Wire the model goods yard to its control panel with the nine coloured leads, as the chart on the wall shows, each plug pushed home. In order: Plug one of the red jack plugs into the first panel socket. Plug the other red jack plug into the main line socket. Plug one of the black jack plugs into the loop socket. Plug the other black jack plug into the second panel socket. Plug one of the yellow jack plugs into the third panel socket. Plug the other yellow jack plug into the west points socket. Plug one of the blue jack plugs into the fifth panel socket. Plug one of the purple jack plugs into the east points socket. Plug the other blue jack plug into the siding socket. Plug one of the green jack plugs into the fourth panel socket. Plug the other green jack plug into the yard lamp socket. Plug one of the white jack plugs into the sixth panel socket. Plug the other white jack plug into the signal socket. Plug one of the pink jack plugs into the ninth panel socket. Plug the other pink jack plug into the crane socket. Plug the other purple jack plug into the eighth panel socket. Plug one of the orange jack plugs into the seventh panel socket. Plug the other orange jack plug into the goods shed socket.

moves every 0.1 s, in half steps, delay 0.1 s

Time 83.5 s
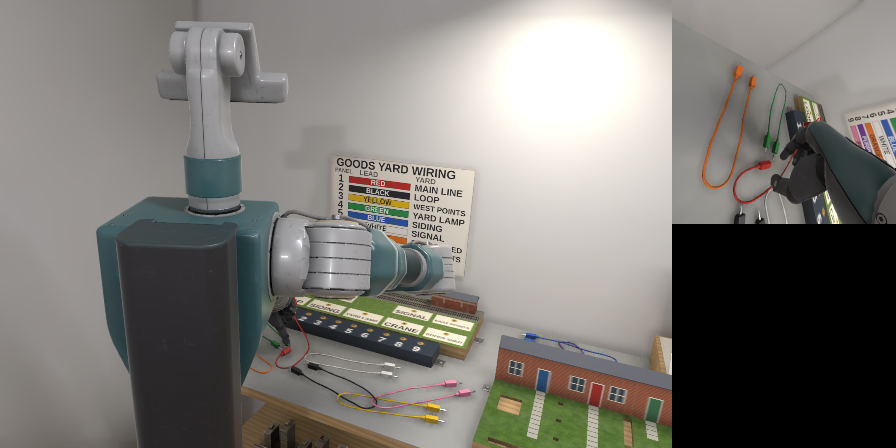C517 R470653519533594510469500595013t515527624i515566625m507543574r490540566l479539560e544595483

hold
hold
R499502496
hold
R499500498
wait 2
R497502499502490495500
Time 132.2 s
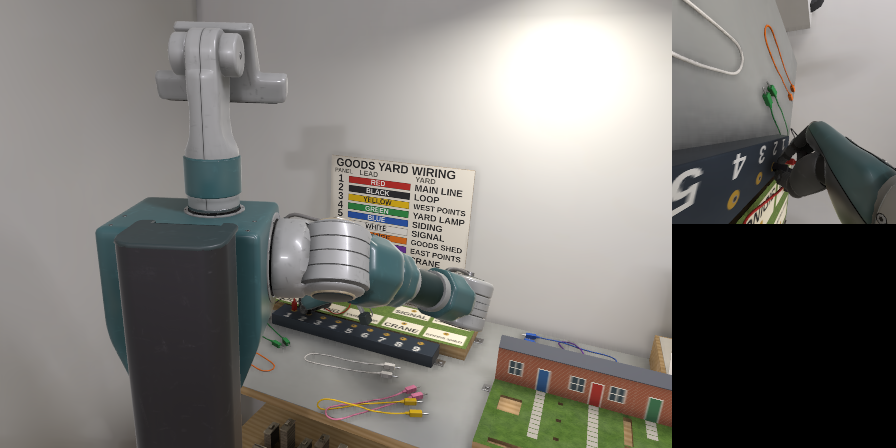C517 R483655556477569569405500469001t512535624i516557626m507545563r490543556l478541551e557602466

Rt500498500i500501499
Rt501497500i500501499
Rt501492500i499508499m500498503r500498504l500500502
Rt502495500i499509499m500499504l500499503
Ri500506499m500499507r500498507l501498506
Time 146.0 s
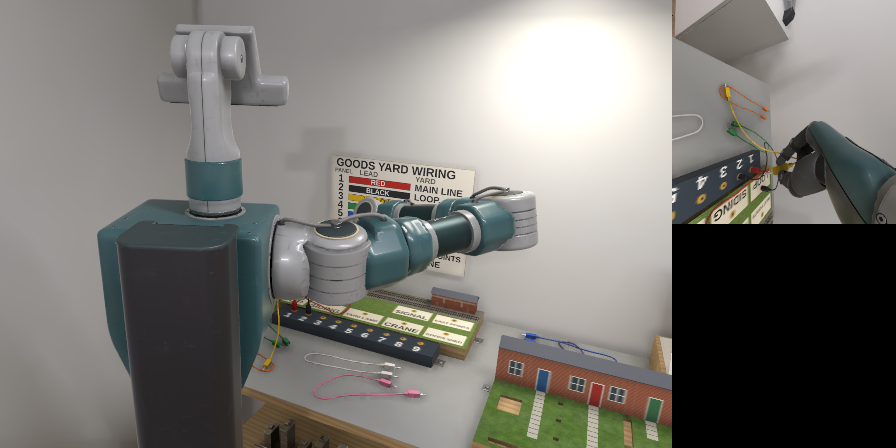C517 R489624540484580558403499475000t507537623i518554625m507545563r490543555l478542551e571564461

R513590544519494503500t516528488i504474487
R507570523510498503500e484554508
R506546509t514526489i504477489e489532504
R501526502t508518494i502484494e494514502
R499512498t502515495i502488496
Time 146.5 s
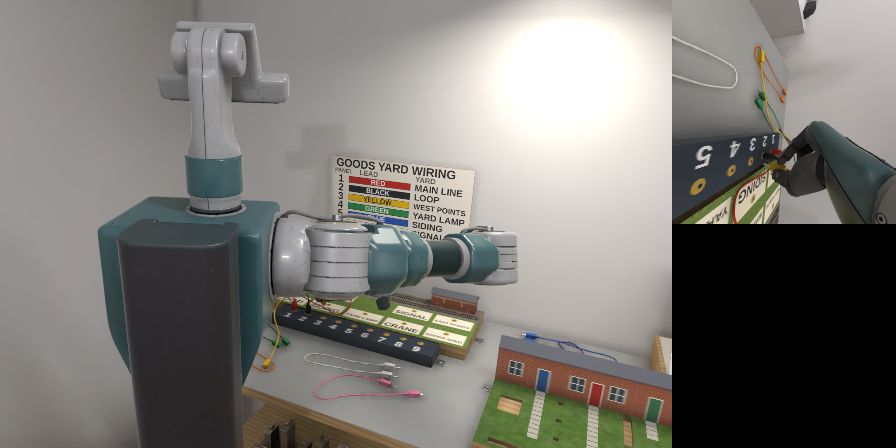C517 R492645552478571567405500469000t518535625i516555626m507545563r490543555l478542551e566581465

Rt498515495i502488495
Rt497514495i502486494
hold
hold
hold
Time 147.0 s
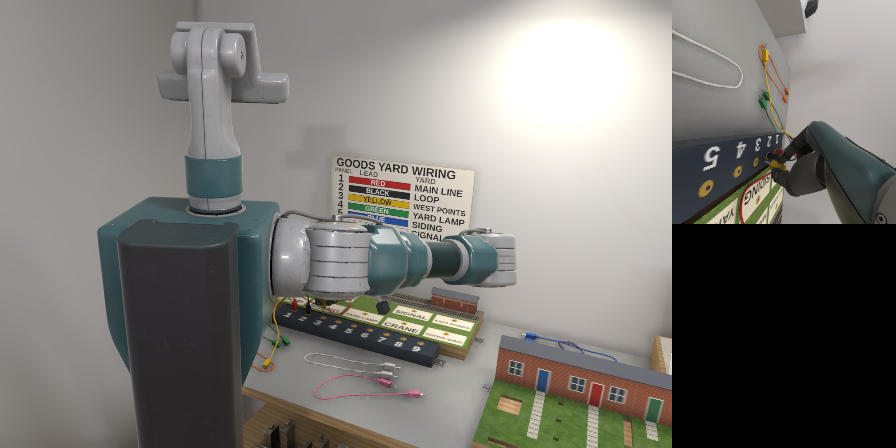C517 R493647552478571567405500469001t518535624i516557626m507545563r490543555l478542551e566582465

Rt499514496i503485495
R497500499501500497500
R499502496507500491500t499513496i503486495
R497506493512498487500t500512496i501487495
R497508493511498485500
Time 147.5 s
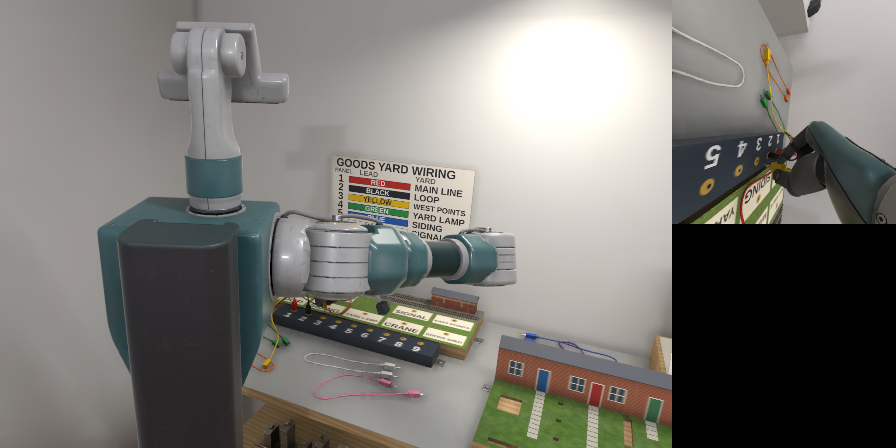C517 R493647552480570569405503469001t514535625i517557626m507545563r490543555l478542551e566581465

R497512493510500487500i501488496
R495510498i502489496
R496510500501500497500
R496508500t502511497
hold
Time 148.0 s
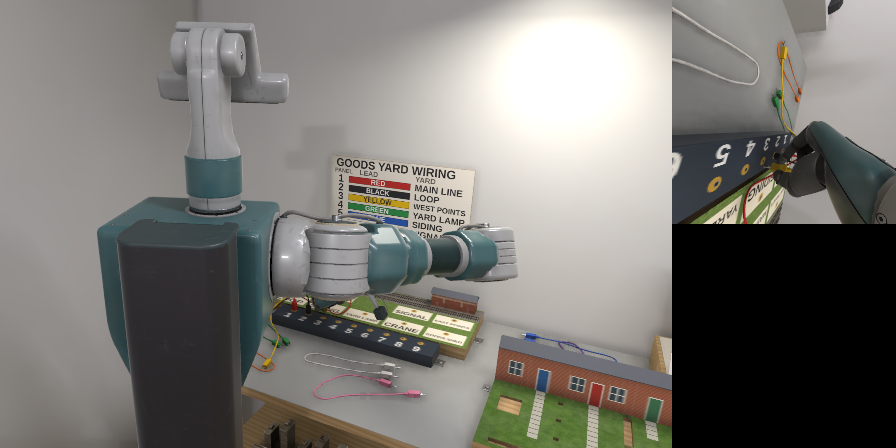C517 R493650551485567573406513469001t513535624i516556626m507545563r490543555l478542551e566579466

R494502500
R493502503
hold
R496500500
R499502496t501512496
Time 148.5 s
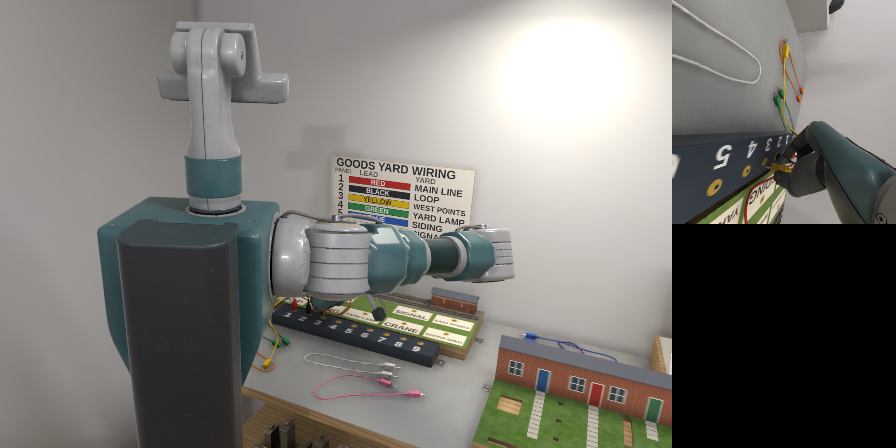C517 R492651552485567573406513469001t513534625i516556626m507545563r490543555l478542551e565580467

R500504494
hold
Rt503513496i502487495
R499500498t504515495i503484494
Rt504517494i503482493
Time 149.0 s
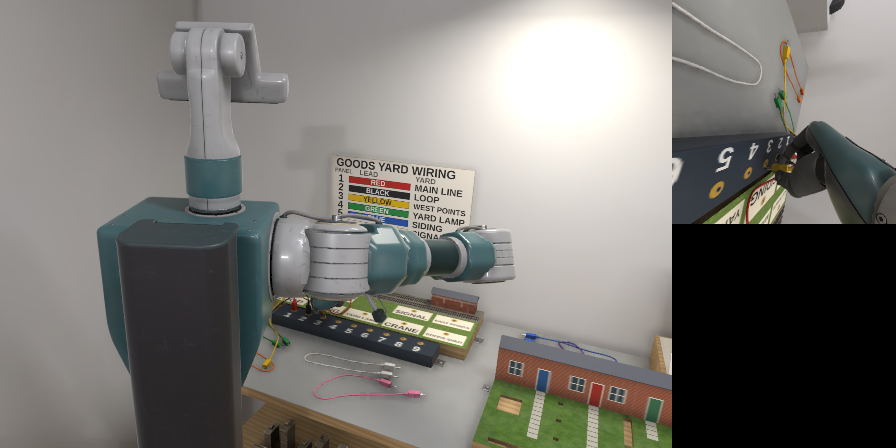C517 R492652551485567573406513469001t511535624i516556626m507545563r490543555l478542551e565580466

Rt504519493i503480492
Rt504517494i502483493
Rt504510497i501489496
R497486497
R497476497
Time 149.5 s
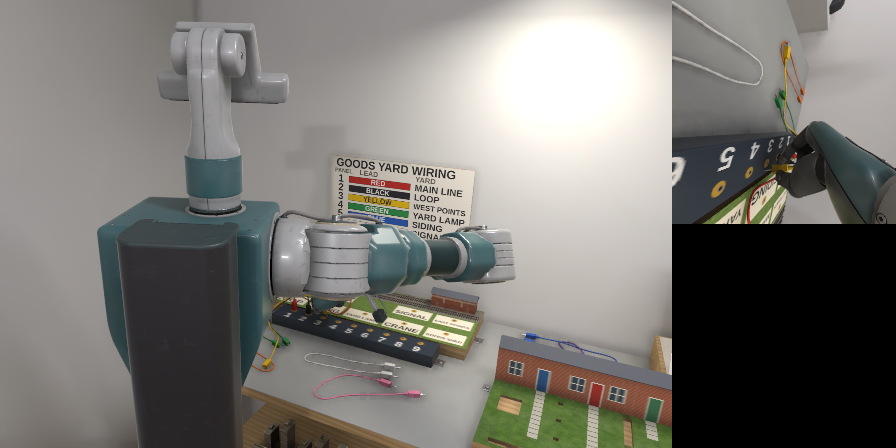C517 R492652551485567573406513469000t510535624i516556626m507545563r490543555l478542551e565581466

R497480497
hold
hold
hold
hold
R499500498494500511500
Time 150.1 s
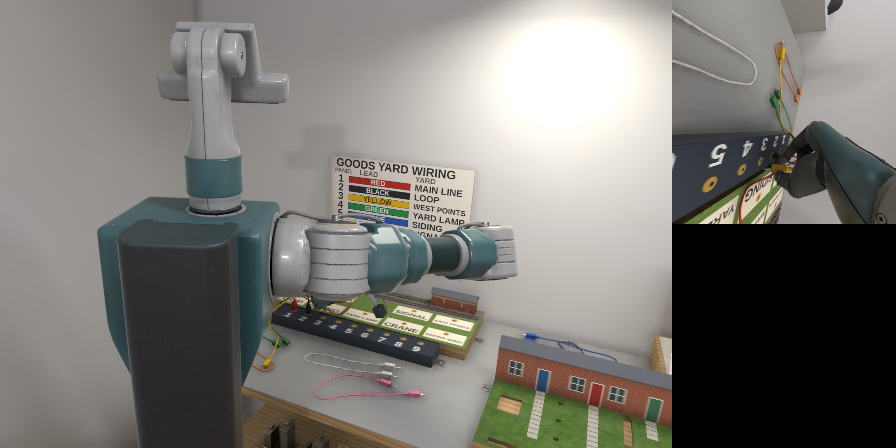C517 R492649551485567573406513469001t511535624i516556626m507545563r490543555l478542551e566579466

R500504500488500524500
R504504500487500527500t503513497i502488496
R503502501489500526500t503511497i502489496
R501502502490500523500
R500504500490500519500
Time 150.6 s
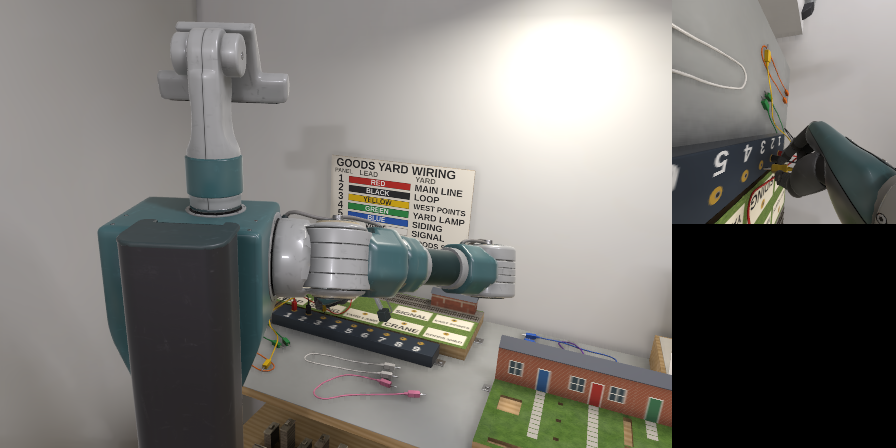C517 R492650551473570567405493469001t511535624i516556626m507545563r490543555l478542551e566587463

R500502500492500514500e491532495
R500504500495500510500
R498506501
R494506502
R493504498500500500500
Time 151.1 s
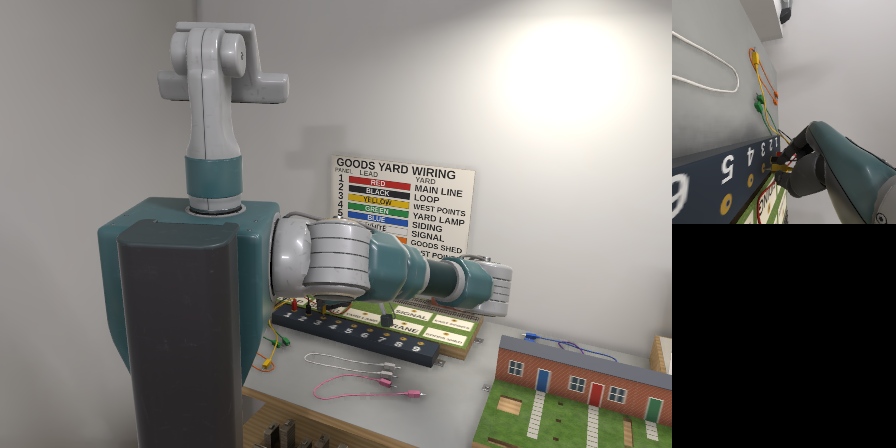C517 R492651552464570562407480470001t511535624i516556626m507545563r490543555l478542551e564594462

R496502495
R499500492
R500500494
R503500497
R504500499
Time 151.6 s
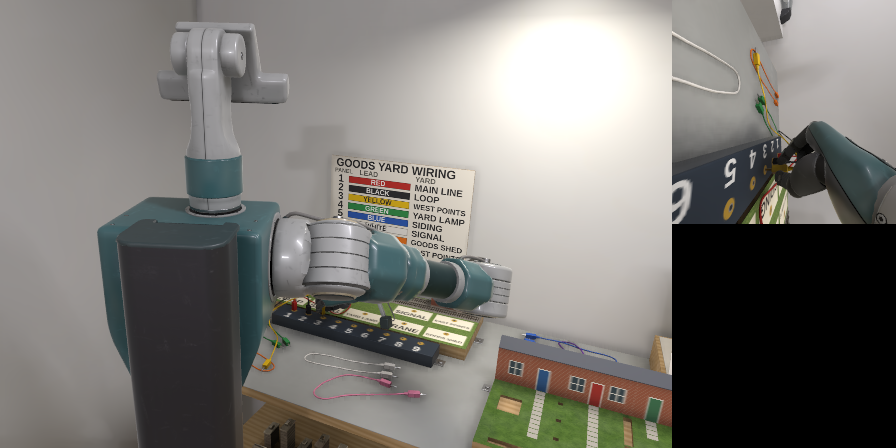C517 R492652551464570562407480470001t511535624i516556626m507545563r490543555l478542551e564594462

R503500501
R501500504
R500500504
R497500503t504513496
R494500500t503515495i502486495
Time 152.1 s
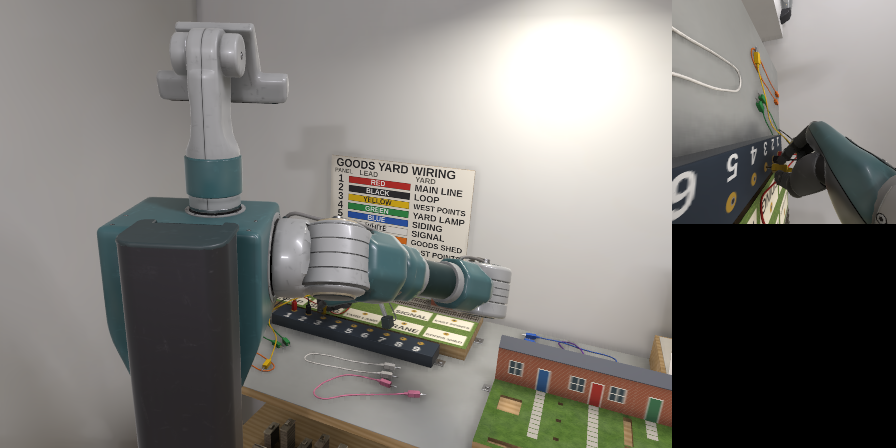C517 R493652552464570562407479469001t512535624i516556626m507545563r490543555l478542551e564595462

R493500498t503517494i502484494
R494502496t503519494i503482493
R496504495t504520493i504479492
R499504496t505522492i504477490
hold
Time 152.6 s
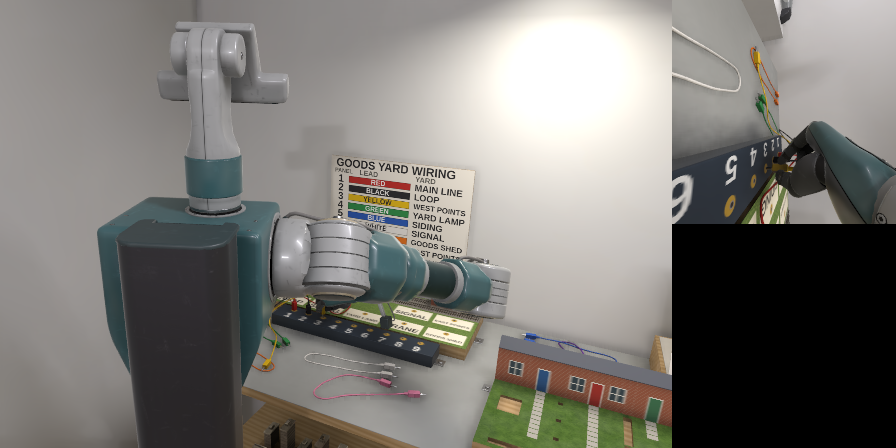C517 R492652552464570562407479469000t510536624i516556626m507545563r490543555l478542551e564595462

hold
R499490498t506521492i503478490
R501480497
R500480500t505518494i502481492
Rt505512496i502487495
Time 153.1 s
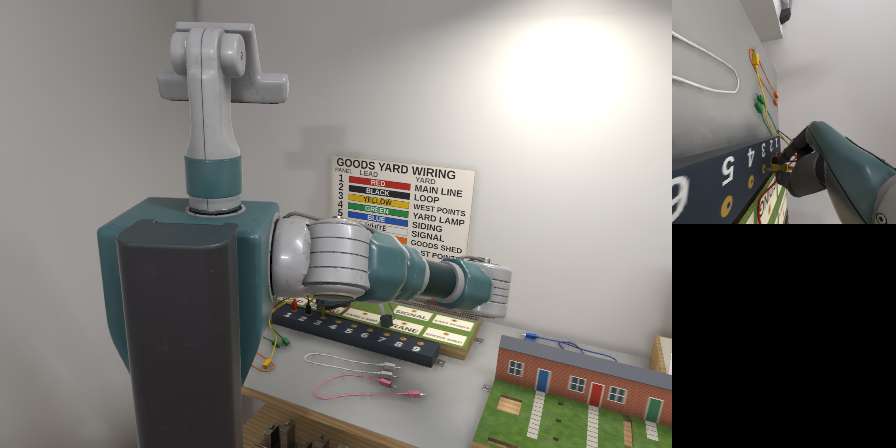C517 R492650552464570562407479470000t510536624i516556626m507545563r490543555l478542551e564594462

Rt505510497i502490496
Rt505511497
hold
hold
R499490496
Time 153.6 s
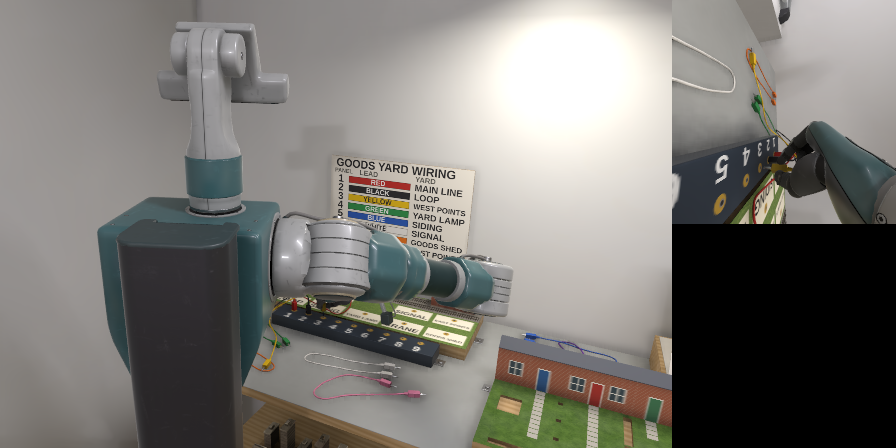C517 R493649552464570562407480470001t512535624i517556626m507545563r490543555l478542551e564594462

R500478494497500499500
R504458488492496497500t503510497i501491497
R511444479486492492500
R518440463478486487500t503511497i501490497
R526446445470482484500
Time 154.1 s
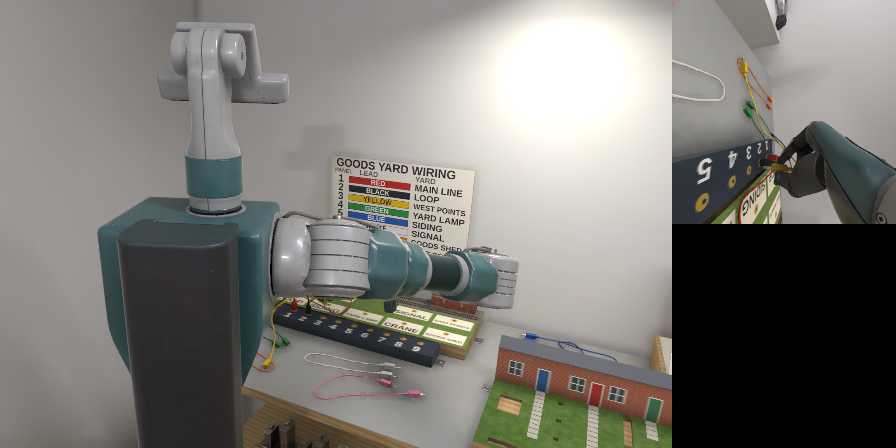C517 R494642549464574557407480468001t512535624i516556626m507545563r490543555l478542551e567588461

R531458432465480482500t503512496i502488496
R538474423463478478500t503514496i502486495
R541488417463478476500t504516495i503484494e509468494
R541496413463478476500t504517494i503483493e509468494
R540500409463478476500t504519493i504481492
